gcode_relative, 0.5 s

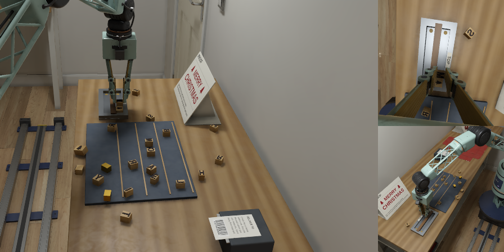R 997 236 62, 0 0 -100, 64 -77 0, 24. Base. Camera -185 -690 820, 77 40 -51, 50 -86 7

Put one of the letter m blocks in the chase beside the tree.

G91 G1 X-5.7 Y-1.2 Z-5.9 A0.0 B0.0 C0.0 S14.8
